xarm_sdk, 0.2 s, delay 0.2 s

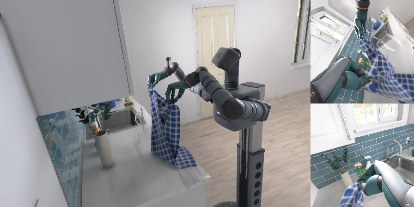R 427 -306 399, 61 48 -63, 71 -68 16, 0, tips 13 37 123, 21 47 124, 3 49 126, -13 47 122, -28 49 109. L 387 -69 354, 44 -10 -89, -39 87 -29, 0, tips 15 -40 124, 22 -51 126, 2 -47 125, -12 -47 121, -28 -49 109. Camera 753 790 673, -29 -90 -32, -93 34 -13
right.set_servo_cartesian([427.3, -305.6, 398.8, 165.5, -49.5, 57.2])
right.set_gripper_position(0)
right.move_thumb(12.9, 37.5, 123.5)
right.move_index(20.8, 46.8, 124.5)
right.move_middle(3.1, 49.1, 126.2)
right.move_ring(-12.6, 46.9, 121.8)
right.move_little(-27.8, 48.9, 109.4)
left.set_servo_cartesian([386.7, -69.4, 353.9, -161.7, 20.3, -149.3])
left.set_gripper_position(0)
left.move_thumb(15.0, -39.7, 124.3)
left.move_index(22.1, -51.1, 125.9)
left.move_middle(2.3, -46.8, 125.0)
left.move_ring(-12.4, -46.9, 121.4)
left.move_little(-27.6, -48.9, 109.3)

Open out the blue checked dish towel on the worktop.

right.set_servo_cartesian([398.8, -296.4, 472.8, 169.0, -57.7, 49.9])
right.move_thumb(19.4, 70.5, 107.1)
right.move_index(18.0, 28.2, 114.3)
right.move_middle(4.9, 37.1, 119.5)
right.move_ring(-12.6, 46.8, 121.8)
right.move_little(-27.7, 48.9, 109.4)
left.set_servo_cartesian([370.2, -46.8, 444.2, -154.2, 22.8, -153.6])
left.move_thumb(19.7, -75.3, 105.1)
left.move_index(18.4, -27.7, 114.6)
left.move_middle(5.2, -37.7, 119.8)
left.move_ring(-12.3, -46.8, 121.2)
left.move_little(-27.0, -49.2, 109.2)
